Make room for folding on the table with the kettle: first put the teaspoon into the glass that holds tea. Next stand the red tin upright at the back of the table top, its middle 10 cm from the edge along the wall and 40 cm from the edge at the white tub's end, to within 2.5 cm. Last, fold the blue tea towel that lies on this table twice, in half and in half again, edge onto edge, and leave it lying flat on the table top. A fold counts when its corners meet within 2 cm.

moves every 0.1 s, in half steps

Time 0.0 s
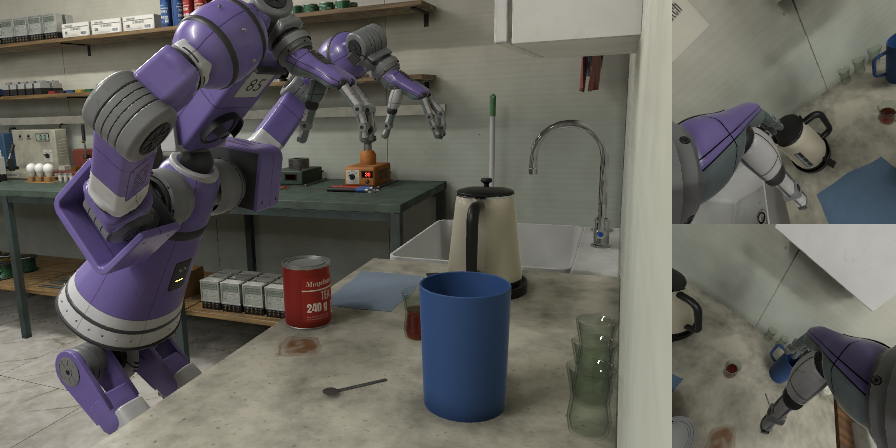C511 R499514496500600500591500459096t515488623i521606624m504606625r487607622e431503459 L540518582500600500409500542096t515512623i521394624m504394625r487393622e479493653

hold
Rm500498500
Ri498500500m500481499r500489501
Ri496500500m500456485r500458494
Ri495500500m502446462r502437467
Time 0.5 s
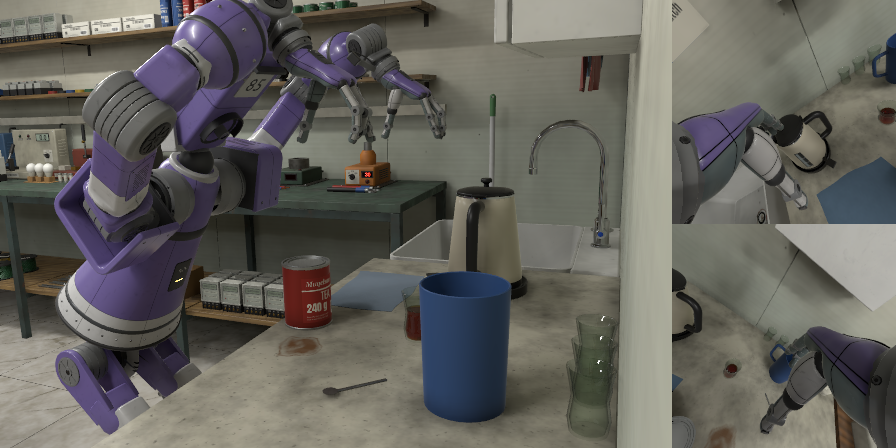C511 R499514496500600500591500459085t515488623i518605624m504570616r487575619e431503459 L540518582500600500409500542096t515512623i521394624m504394625r487393622e479493653

Rm502461457r503451448
Ri498500500m502484470r502480459
Rr501497481
Rm500499494r500499493
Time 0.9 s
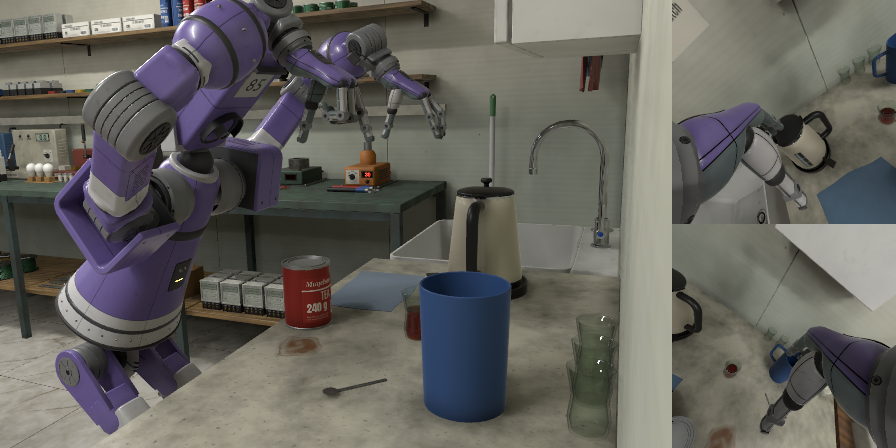C511 R499514496500600500591500459071t515488623i515605624m506544578r490540571e431503459 L540518582500600500409500542096t515512623i521394624m504394625r487393622e479493653

Ri500499500m500500496r500500495
R503510492500504500500t500506501i500494501
R507524481500512500500t500511501i500489501r500501498
R513542465500522500500t500512501i500486498
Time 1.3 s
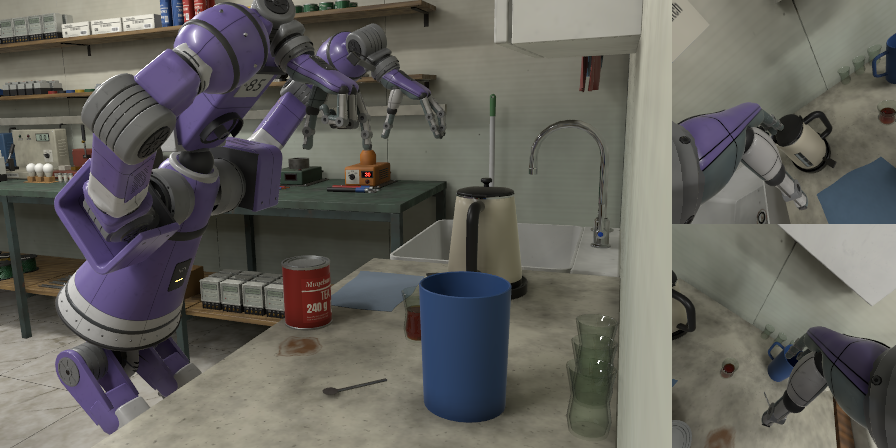C511 R500517494500600500589500454058t515496624i515596625m506544575r490540566e431504458 L540518582500600500409500542096t515512623i521394624m504394625r487393622e479493653

R518556452500530500500t500511499i500486492
R520568444500534500500t500511493i500487484
R520572442500536500500t500513485i500489486
R519574441500536500500t500510485i501490492
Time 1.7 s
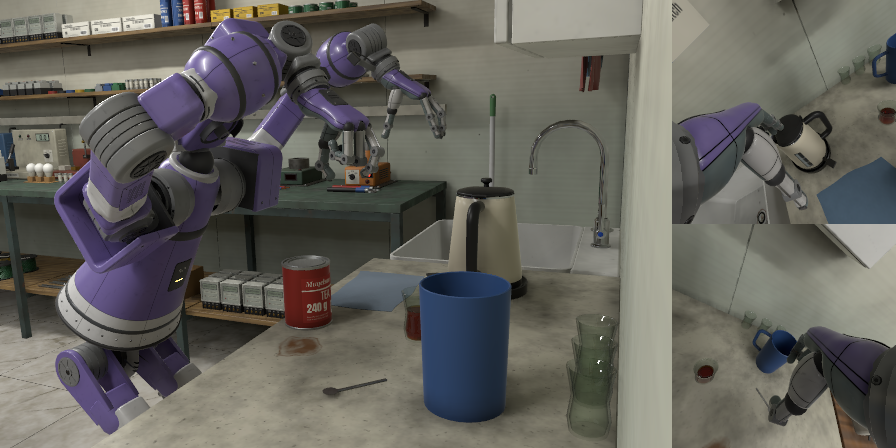C511 R504531482500600500574500433032t516513614i516577609m506544575r490540566e431510455 L540518582500600500409500542096t515512623i521394624m504394625r487393622e479493653

R521574440500536500500t501508489i502490497
R521576442500536500500t501511495i501490499
R521580446500534500500i500495500
R519586450498532501500t501510499i500495500e507530490
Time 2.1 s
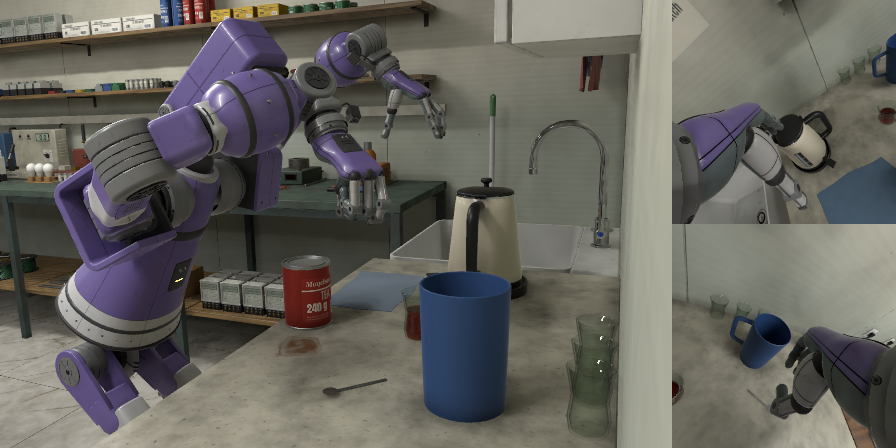C511 R509547470500600501555501417016t517524606i517567608m506544574r490540566e432517452 L540518582500600500409500542096t515512623i521394624m504394625r487393622e479493653

R516588458497526499500t500501499i501496498m500500499r500500499
R511590466499522498500t500496500i500498500m500499500r500500501
R508590474500516500500t500500501m500500501r500500501
R507590481500512500500m500500501
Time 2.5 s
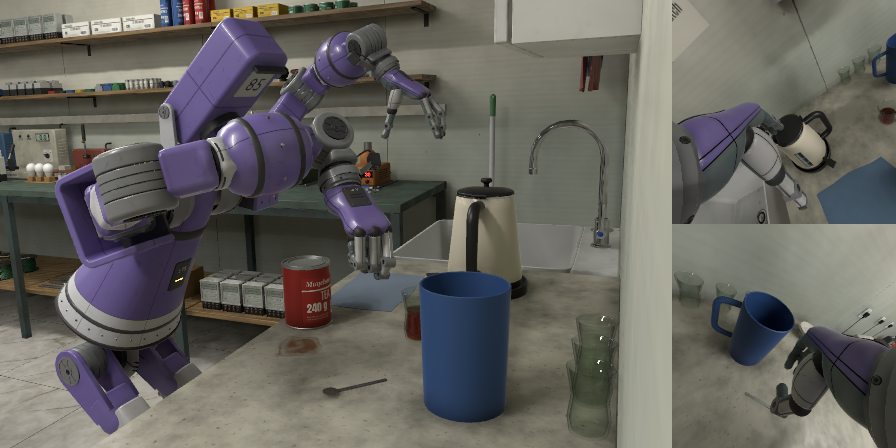C511 R511566463500600500543500409014t517525607i517565608m506543575r490540567e434524450 L540518582500600500409500542096t515512623i521394624m504394625r487393622e479493653

R506592489500508500500t501504500
R502588495t501503499i501496499m500500499r500500499
R499588498t501508496i502491496m500500497r500500497
R500588500t500502499i500498499m500501500r500500499
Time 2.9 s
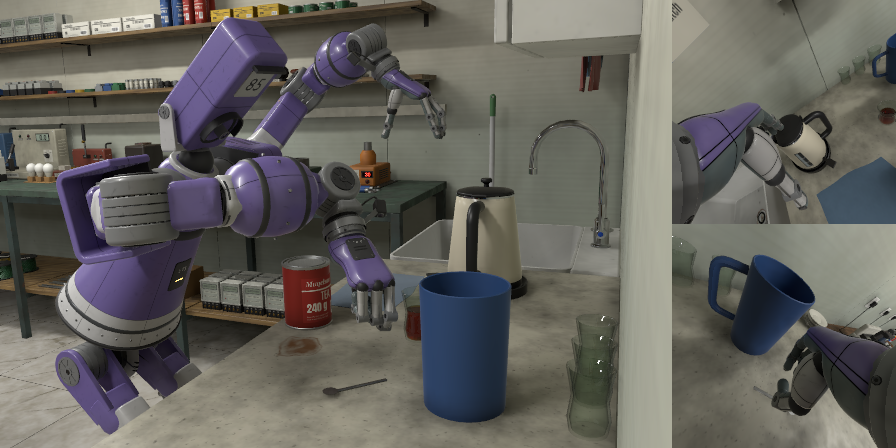C511 R511585462500600500540500408004t518532605i519559606m506543573r490540565e434533449 L540518582500600500409500542096t515512623i521394624m504394625r487393622e479493653

R500590500t500499501i499504501m500500501r500500501e506530499
R500574500i499505502e507526501
R500556500
R500534500
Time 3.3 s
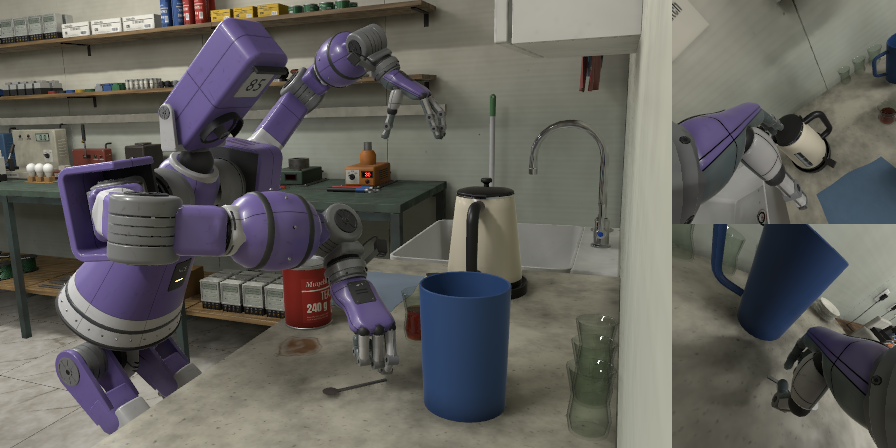C511 R511600462500600500540500408009t518529606i518564607m506543574r490540566e436539449 L540519582500600500409500542096t515512623i521394624m504394625r487393622e479493653

R500514500
hold
hold
hold
R501504502
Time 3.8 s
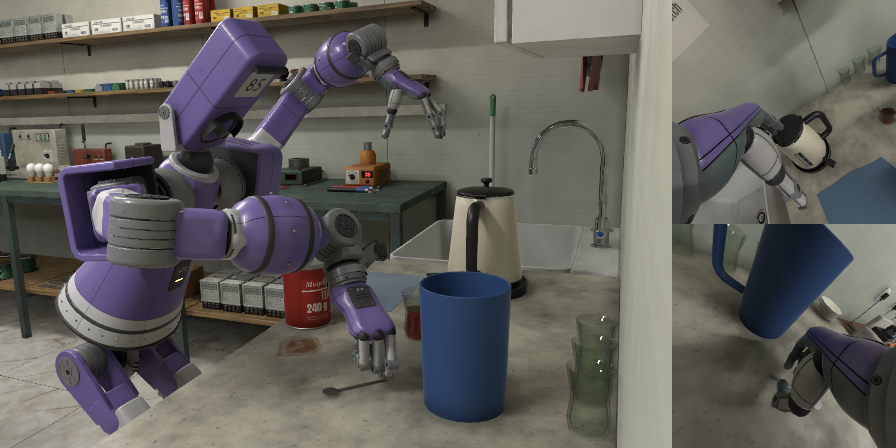C511 R511601462500600500540500408009t518529606i518564607m506543574r490540566e436540448 L540518582500600500409500542096t515512623i521394624m504394625r487393622e479493653

R502514504
R503520505499498498500
R503522505
R502518504500498500500
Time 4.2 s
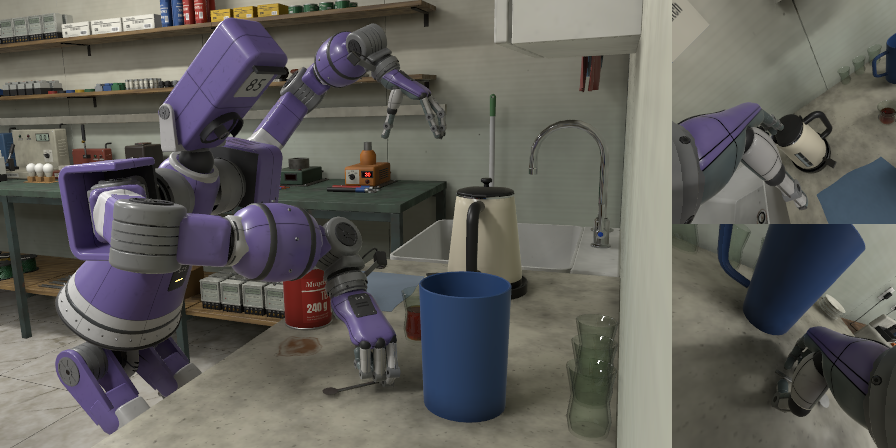C511 R512604463501600500541500409009t518529606i518564607m506543574r490540566e436542449 L540518582500600500409500542096t515512623i521394624m504394625r487393622e479493653

hold
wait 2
Rt500505500i500496501
hold
Ri500496500
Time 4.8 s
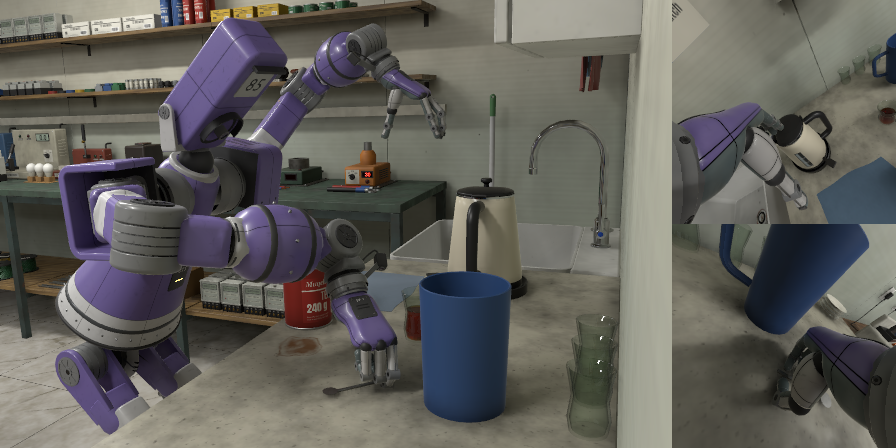C511 R512605463501600500542500409004t518533606i518561608m506543574r490540566e437542449 L540518582500600500409500542096t515512623i521394624m504394625r487393622e479493653

Rt500502500i501495500
hold
Rt500502500i501496500
Rt500502500i500496501
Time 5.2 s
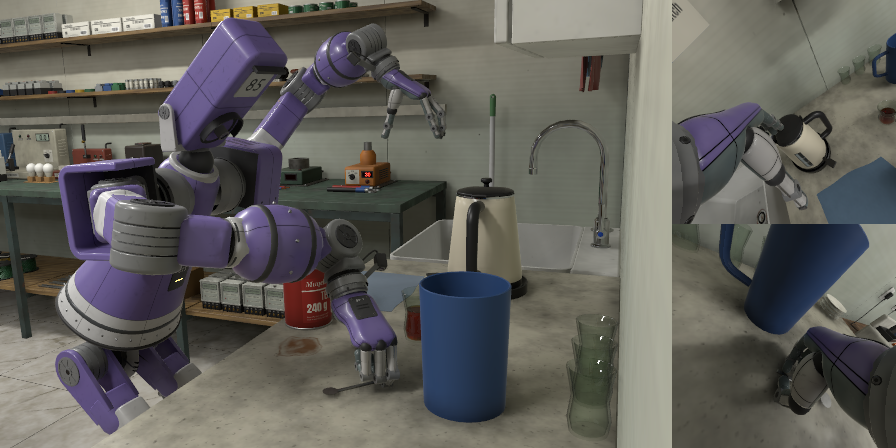C511 R512605463501600500541500409000t518535606i519557607m506543574r490540566e437542449 L540518582500600500409500542096t515512623i521394624m504394625r487393622e479493653

Rt500503500i500496501
R500504500t500503500i500496500
R500504500t499500500i499500500
Rt500501499i500498499r500500499
R498502501t501502498i501496498m500500497r500500497
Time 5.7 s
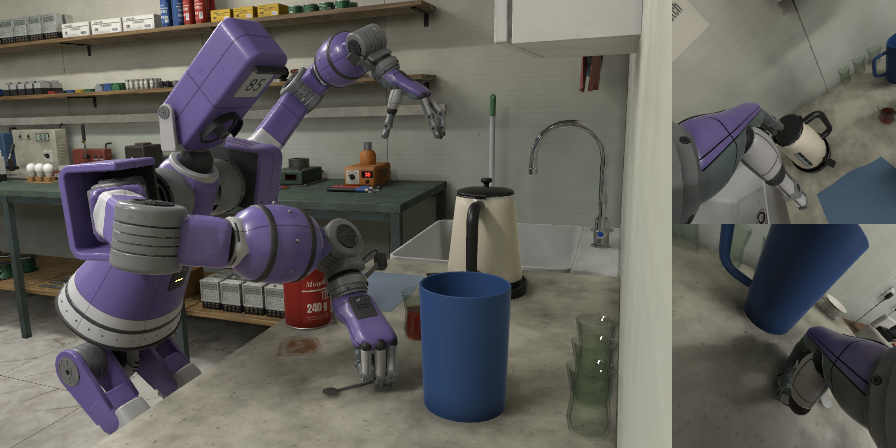C511 R512605463501600500541500409000t517537606i519554608m506543574r490540566e437542449 L540518582500600500409500542096t515512623i521394624m504394625r487393622e479493653

hold
R500502500t501503498m500500497r500500497
Rt500504498m500500497r500500497
Rm500500497
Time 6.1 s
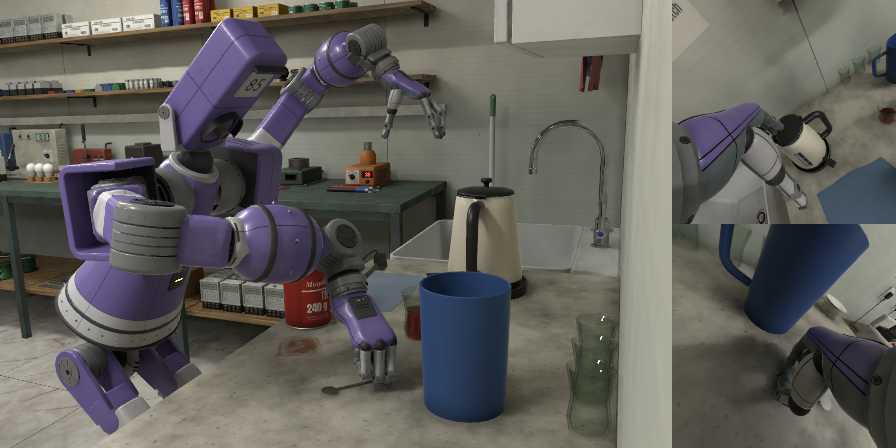C511 R512605463500600500541500409000t518536606i519553607m506543570r490540562e437542449 L540518582500600500409500542096t515512623i521394624m504394625r487393622e479493653

R500500500m500500497r500500497
R500492500
R500480500m500500497r500501498
R499462498501496497500
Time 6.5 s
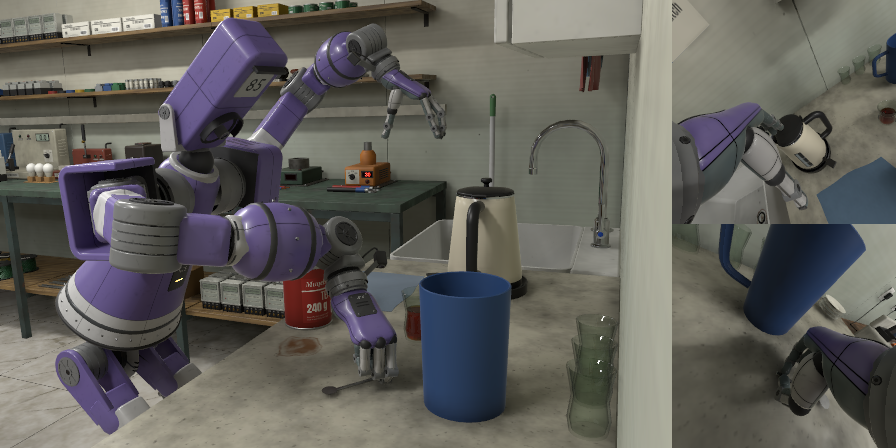C511 R512603463500600500541500409000t518536606i519553608m506543567r490541559e436541449 L540519582500600500409500542096t515512623i521394624m504394625r487393622e479493653

R495450498504490494500
R491438495508484488500m500501499r500501499
R488430492510480484500
R489426496513476481500
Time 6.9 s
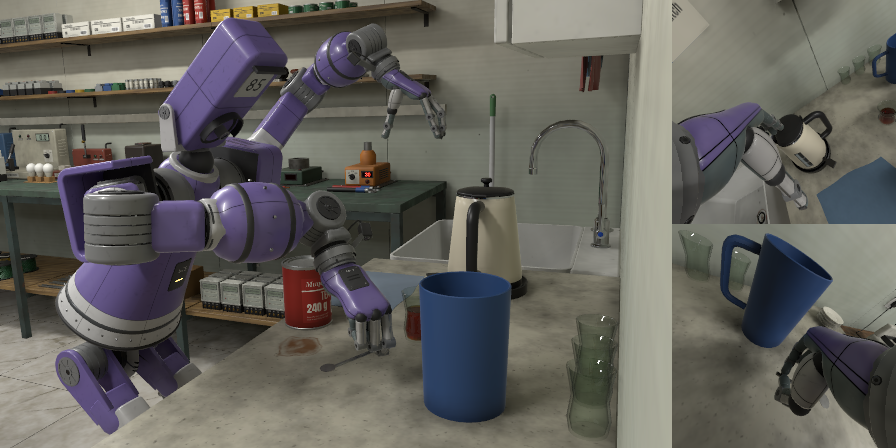C511 R510591462508600505551500414000t518536606i519553608m506544565r490542558e427537445 L540518582500600500409500542096t515512623i521394624m504394625r487393622e479493653

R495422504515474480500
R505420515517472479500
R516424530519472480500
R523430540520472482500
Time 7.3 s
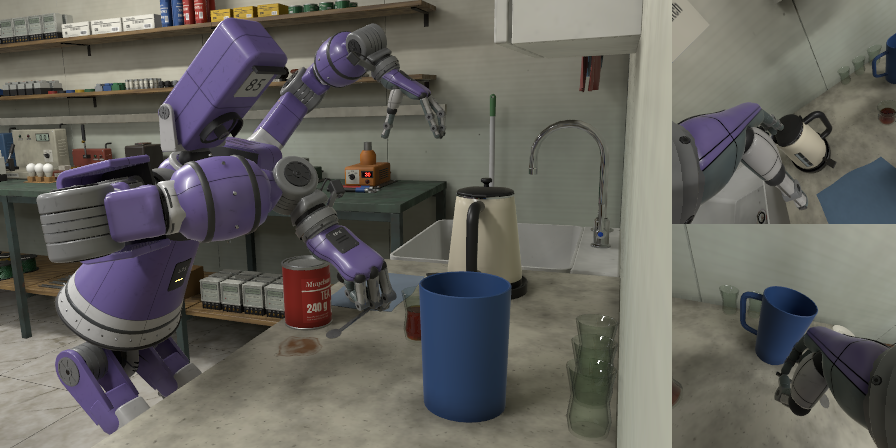C511 R511576465519597517565501424000t518536606i519553608m506544565r490542558e417535443 L540518582500600500409500542096t515512623i521394624m504394625r487393622e479493653

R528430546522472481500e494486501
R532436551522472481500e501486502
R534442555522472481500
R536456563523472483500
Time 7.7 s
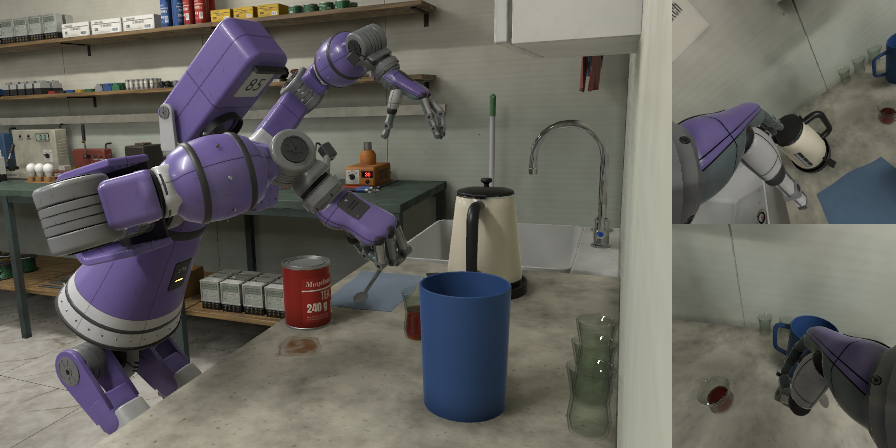C511 R518561477527589538580501441000t518537606i519553607m506544565r490542558e417533443 L540519582500600500409500542096t515512623i521394624m504394625r487393622e479493653

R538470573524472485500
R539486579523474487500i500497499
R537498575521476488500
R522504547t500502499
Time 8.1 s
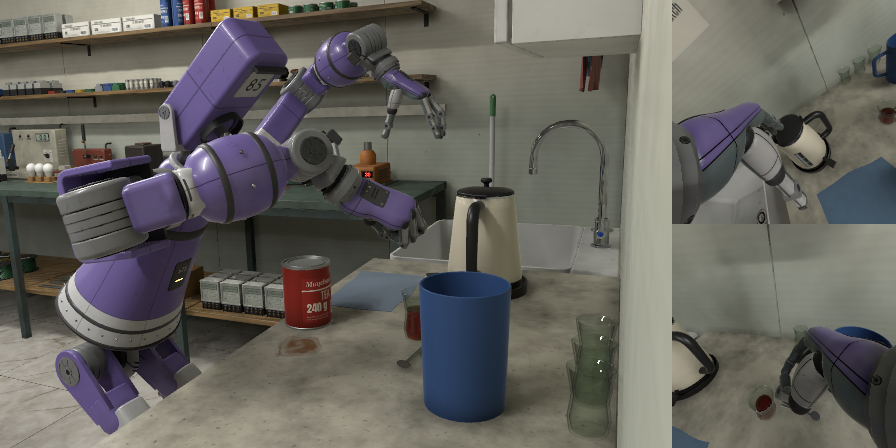C511 R526556494525579556590501457000t518539605i519551607m506544565r490542558e425535445 L540518582500600500409500542096t515512623i521394624m504394625r487393622e479493653

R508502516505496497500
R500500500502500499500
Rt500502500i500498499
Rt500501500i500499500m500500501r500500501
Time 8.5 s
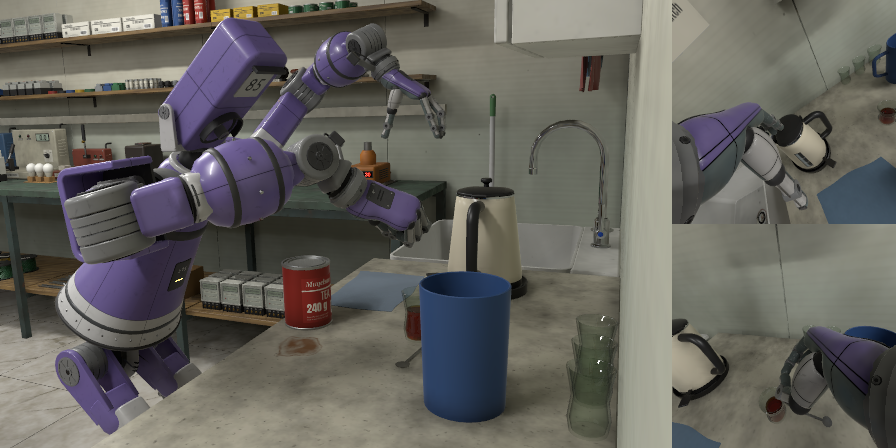C511 R527557496525577559591501459000t518539605i519550607m506544565r490542558e426536445 L540518582500600500409500542096t515512623i521394624m504394625r487393622e479493653

R502504499498500501500m500500502
R502510495493500503500t500497501i499504500m500499504r500499503
R503520492485498507500t500493502i499511500m500500504r500498506
R505532487476496509500t500492501i498513500m500500503r500498507
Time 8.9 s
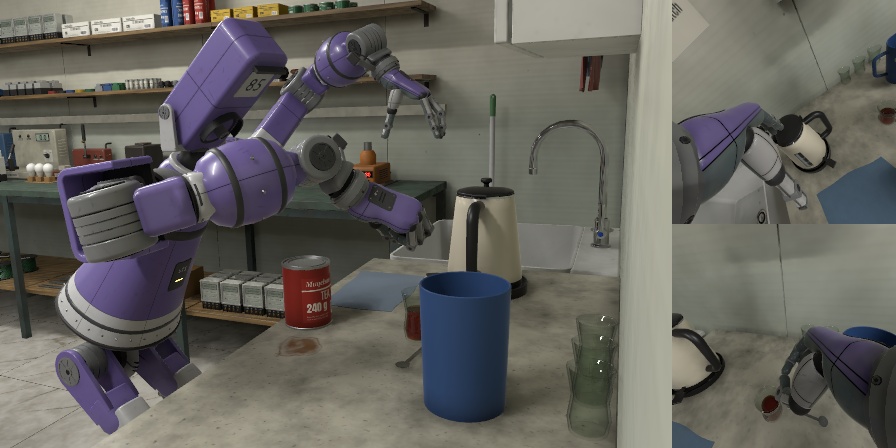C511 R528559495523580555591501460000t518536606i519555607m506544568r490541561e427536445 L540518582500600500409500542096t515512623i521394624m504394625r487393622e479493653

R508540483470496512500t500493501m500500502
R507544481468498512500t500497500m500500502
R507548481468498512500m500500505
R508550483468496512500
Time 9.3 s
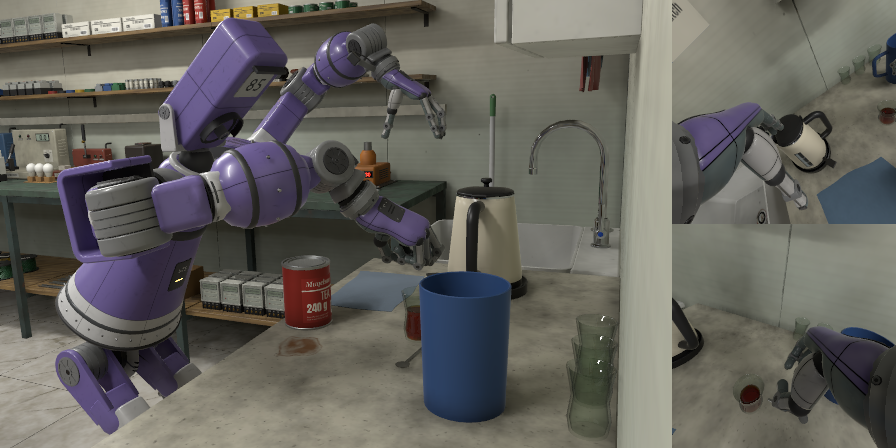C511 R529567491516591539592501461009t518530607i518565607m506544571r490540566e432535447 L540518582500600500409500542096t515512623i521394624m504394625r487393622e479493653

R509556485468496512500m500500502
R510564493474498510500
R509572500481498507500
R507570506488500503500e519516509
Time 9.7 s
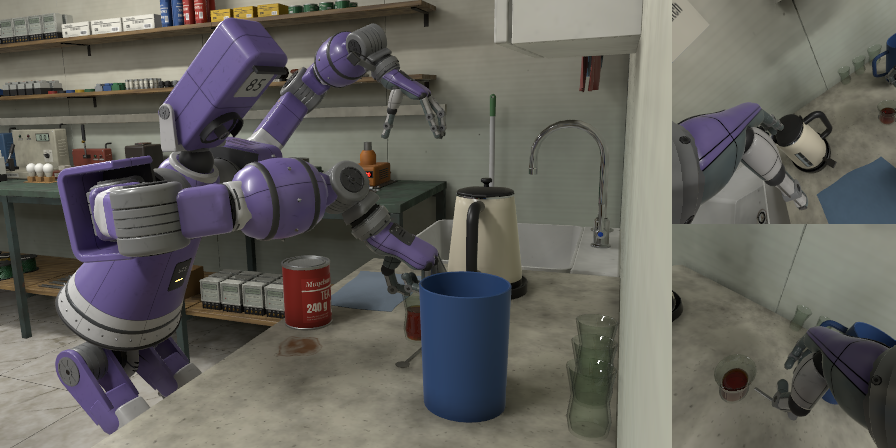C511 R530580488507598520593500464009t518530607i518565608m507544574r490540566e438537450 L540518582500600500409500542096t515512623i521394624m504394625r487393622e479493653

R506566508
R505564511498500501500
R503558512
R503550512
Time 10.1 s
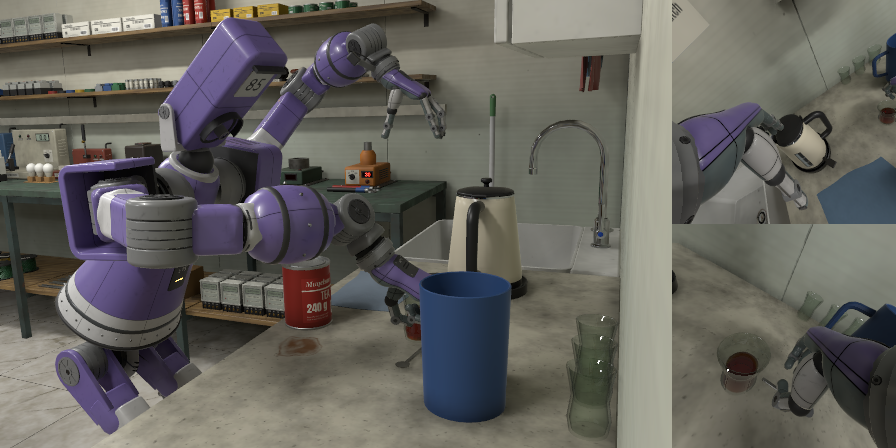C511 R531595490506599516593501464009t518530607i518565608m507544574r490540566e441541451 L540518582500600500409500542096t515512623i521394624m504394625r487393622e479493653

R503536507
R502518504
hold
hold
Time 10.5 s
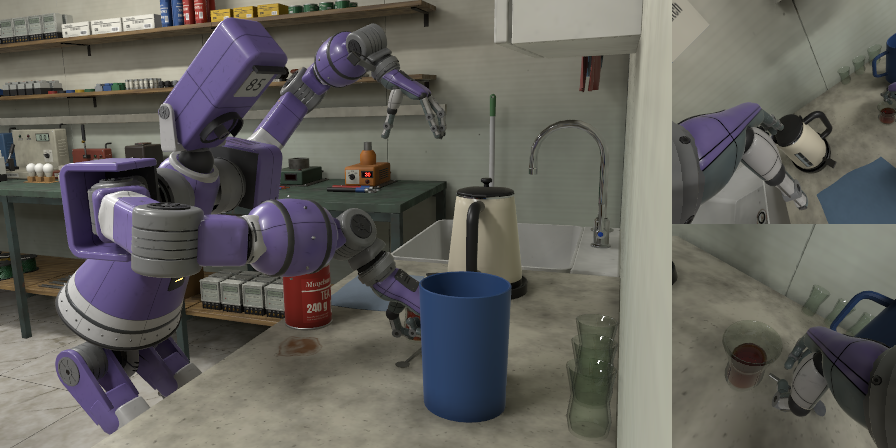C511 R532600491506598516593500464009t518530607i518565608m507544574r490540566e442544452 L540518582500600500409500542096t515512623i521394624m504394625r487393622e479493653

hold
R500502500
R498512501
R498522501499498498500
R499526503
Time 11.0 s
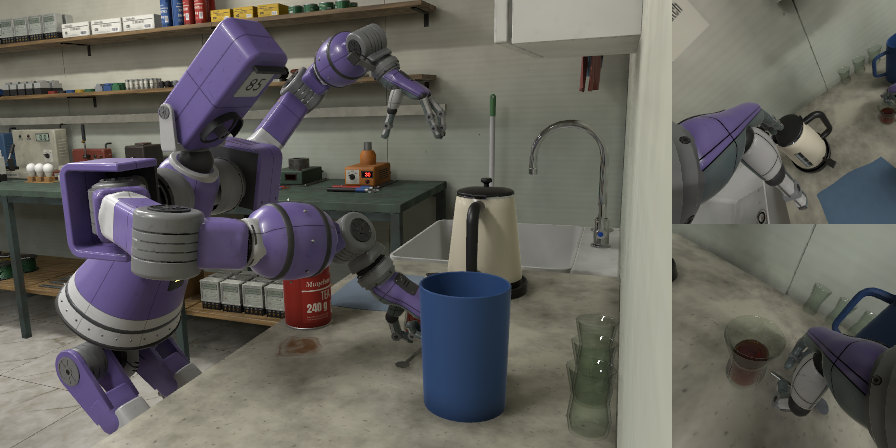C511 R532602491506598516593500464009t518530607i518565608m507544574r490540566e442545452 L540518582500600500409500542096t515512623i521394624m504394625r487393622e479493653

R498522501500498500500
R498514501
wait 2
Rt500501500i500499500
Rt500504500i501495500
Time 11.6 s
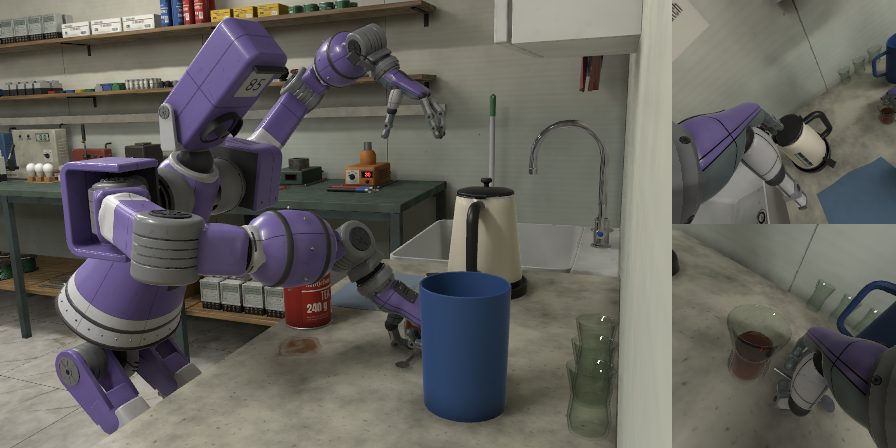C511 R531605491506598516594500465009t518530606i518565608m507544574r490540566e442546452 L540518582500600500409500542096t515512623i521394624m504394625r487393622e479493653

R500502500
Ri501495500
Rt500502500i500495500
Ri500495500
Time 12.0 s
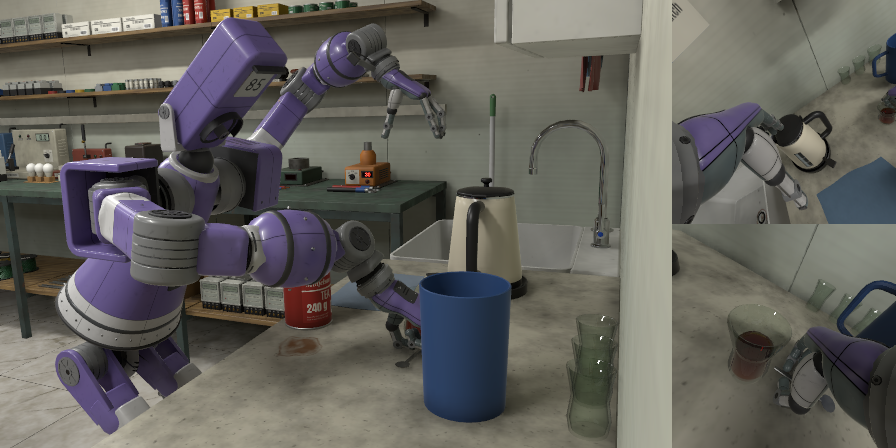C511 R531605492506598516594500465002t518534606i519558608m507544574r490540566e442546452 L540518582500600500409500542096t515512623i521394624m504394625r487393622e479493653

Rt499502500i500495500
Rt500503500i501496500
Ri501496500
Rt500498500i500499500
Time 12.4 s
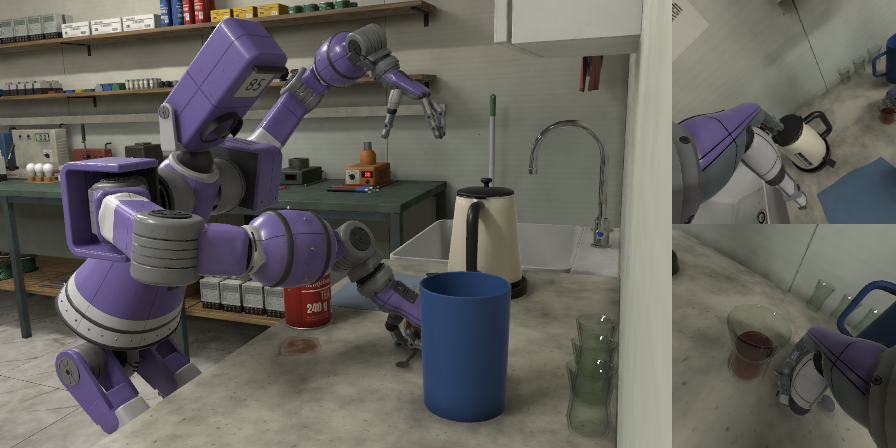C511 R531605491506598516594500465000t518536606i519554608m507543574r490540566e442546452 L540518582500600500409500542096t515512623i521394624m504394625r487393622e479493653

Rt500501499i500498499r500500499
Rt500503498i500497498m500500497r500500497
hold
Rm500500497r500500497
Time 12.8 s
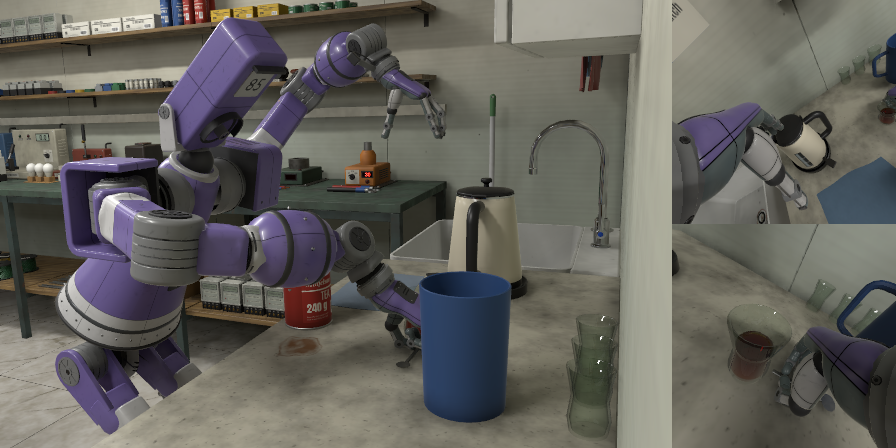C511 R531605491506598516594500465000t518536606i519553607m507544571r490540564e442546452 L540518582500600500409500542096t515512623i521394624m504394625r487393622e479493653

Rm500500497r500500497
Rm500500497
Rm500500497r500500497
R500500500
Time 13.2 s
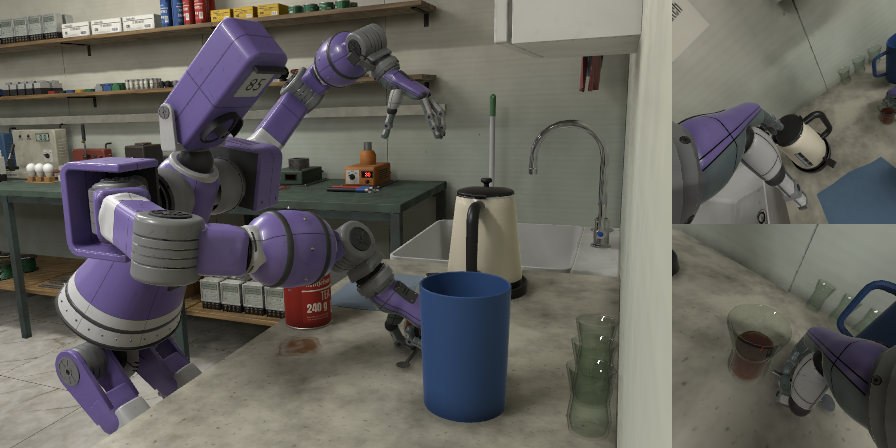C511 R531605491506598516594500465000t517536606i519553607m507544568r490540561e442546452 L540518582500600500409500542096t515512623i521394624m504394625r487393622e479493653

R500492500m500500497r500501498
R500480500
R500466496502500499500
R497458488504500498500t501503499m500501499r500501499
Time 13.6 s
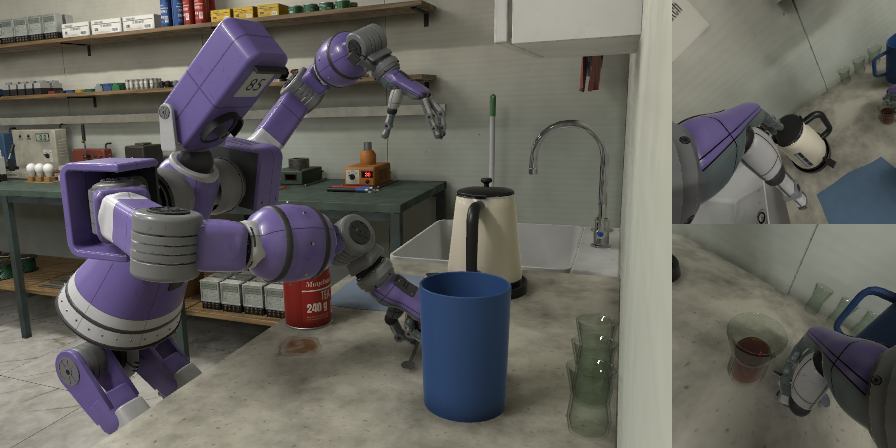C511 R531601491506598517594500465000t517536606i519553607m507544565r490541558e441545451 L540518582500600500409500542096t515512623i521394624m504394625r487393622e479493653

R493452481507500497500t500502500i500498500m500501500r500501500
R492448477512500497500m500500502
R492442477514498496500i500498499r500500502
R493438481515498495500t501503499i501497498m500500502
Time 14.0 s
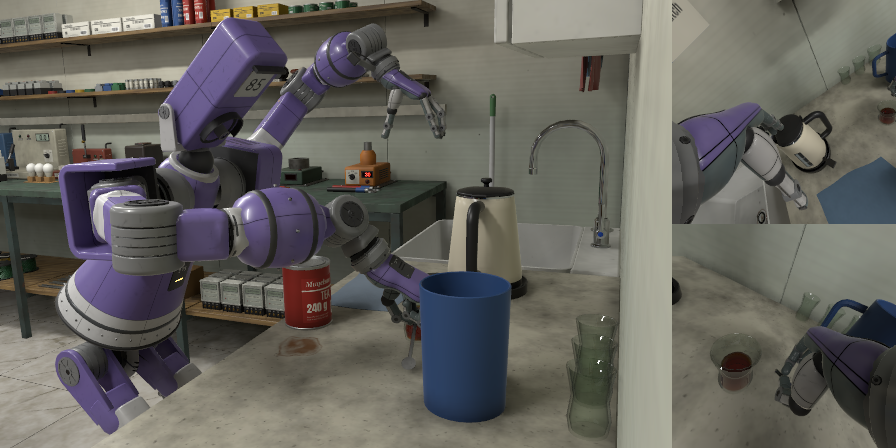C511 R530591487509597524594500465000t517536606i519553608m507544566r490542559e435542448 L540518582500600500409500542096t515512623i521394624m504394625r487393622e479493653

R496432486521500493500
R497432493524500491500m500500501
R498430496528500489500
R500450500521500493500t500502499i500498499
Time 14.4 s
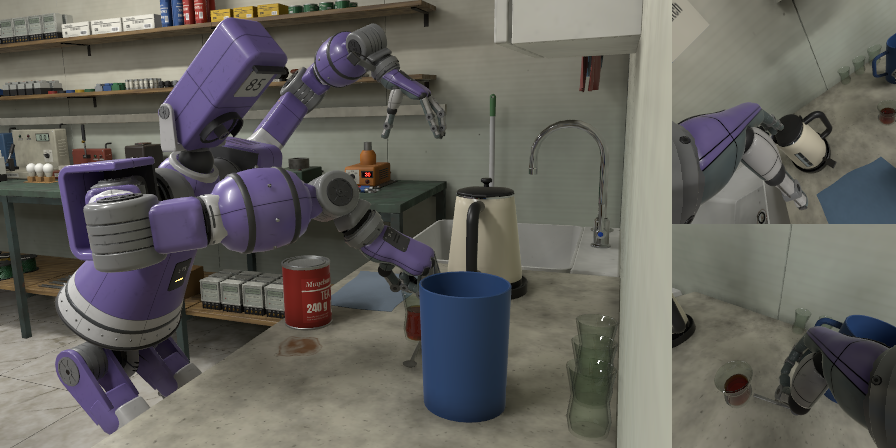C511 R529576486515591539594500466000t518538606i520551607m507544567r490542560e429540446 L540518582500600500409500542096t515512623i521394624m504394625r487393622e479493653

R502478499m500500499
Rt500503499i500497499r500500499
Rm500500498r500500498
Rt500501500i500499500m500500499r500500499
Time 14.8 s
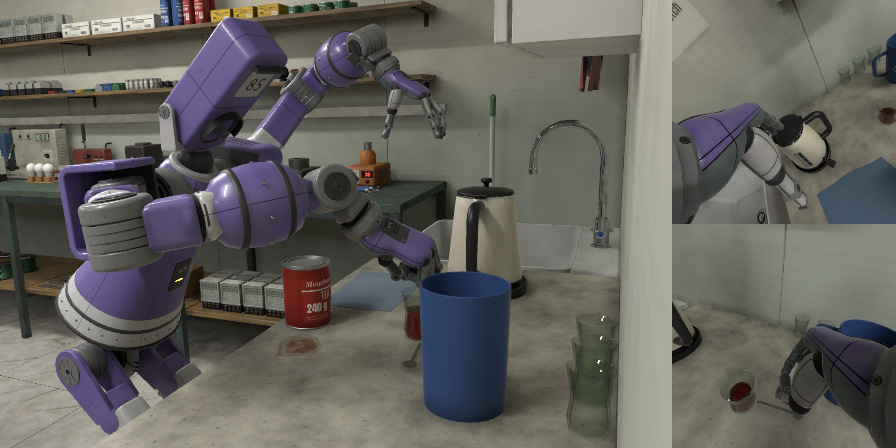C511 R530573486516589543594500465000t518539606i519550607m507544566r490542558e429539446 L540519582500600500409500542096t515512623i521394624m504394625r487393622e479493653

R500502500496500502500i500501500m500500501
R501506502490498502500t500496501i499506500m500499503r500499504
R500512504483498506500t500492502i499512501m499500504r500499506
R499518507476498509500t500491501i499512501m499500504r500499506
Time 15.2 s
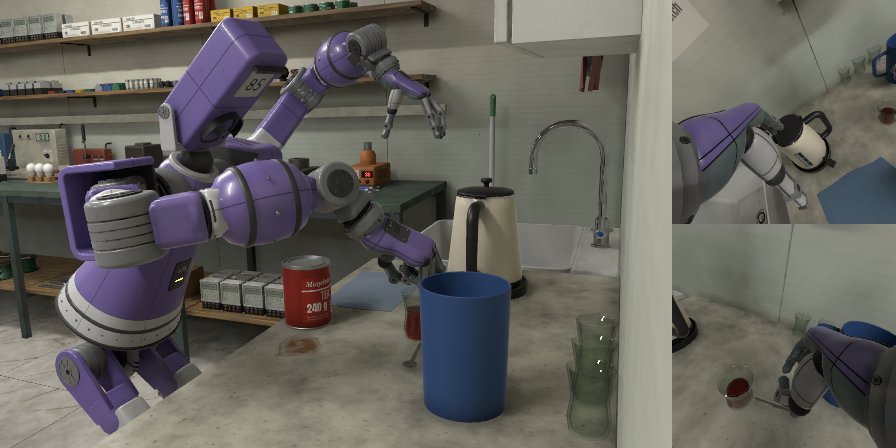C511 R529575486513593535594500466003t518533607i518559608m506544569r490541563e430539446 L540518582500600500409500542096t515512623i521394624m504394625r487393622e479493653

R502520508469498510500i499508500
R502522508466496511500t500498499i499503500m500500502r500500502
R502526508466496511500m500500503
R502532508468498512500
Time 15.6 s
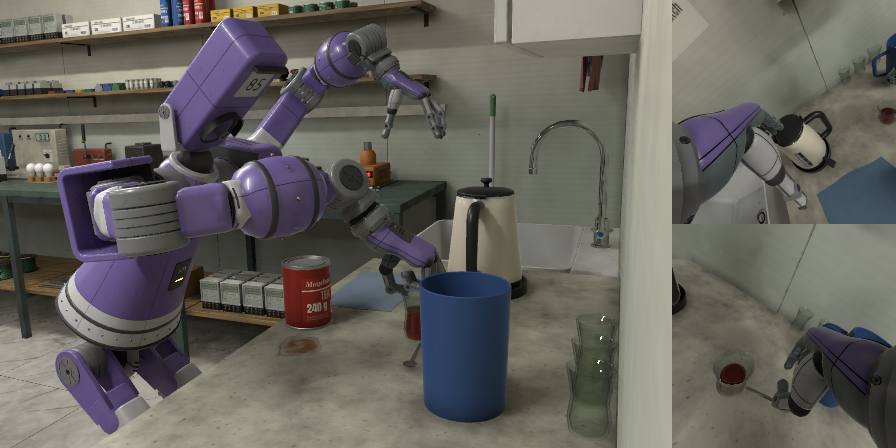C511 R529580487504599512595500469009t518530606i518564608m506543573r490540566e437536450 L540518582500600500409500542096t515512623i521394624m504394625r487393622e479493653

R502542510472498511500m500500502
R502554510481498507500
R502560510490498502500
R502560510
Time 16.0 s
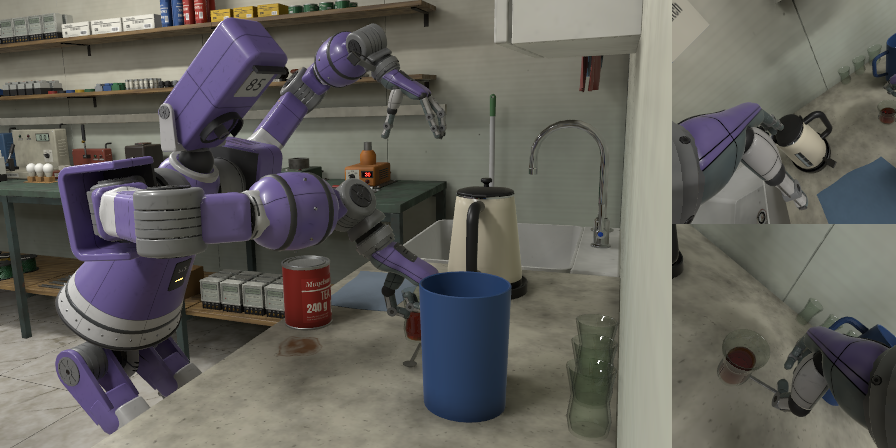C511 R530591489500600500595500470009t518530606i517565608m506543574r490540566e443538453 L540518582500600500409500542096t515512623i521394624m504394625r487393622e479493653

R502552508498500501500
R502546508e509516505
R503530505e506508504
R501516502
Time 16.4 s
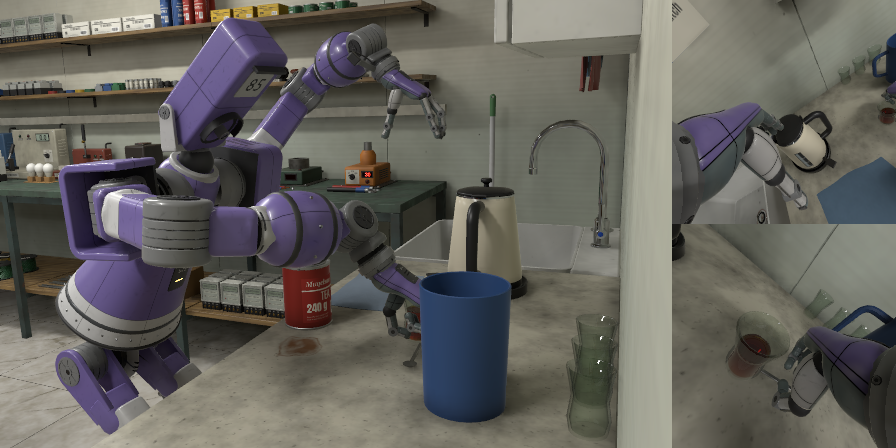C511 R530599490500600500595500470009t518530606i517565608m506543574r490540566e445541454 L540518582500600500409500542096t515512623i521394624m504394625r487393622e479493653

hold
hold
hold
R500504500
R499514503
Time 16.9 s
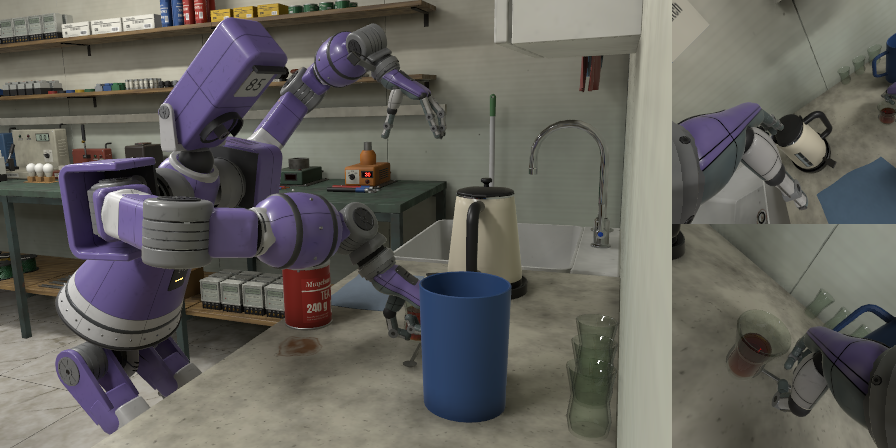C511 R530600490500600500595500470009t518530606i517565608m506543574r490540566e445542454 L540518582500600500409500542096t515512623i521394624m504394625r487393622e479493653

R500524504
R500526504
R501520502
hold
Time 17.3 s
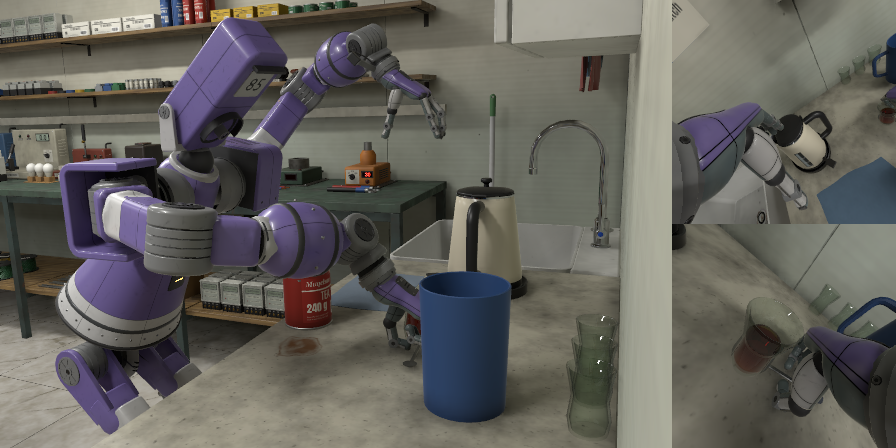C511 R530605491500600500595500470009t518530606i518564608m506543574r490540566e446544454 L540518582500600500409500542096t515512623i521394624m504394625r487393622e479493653

R500500500501500497500
hold
R500500500500500500500
hold
hold
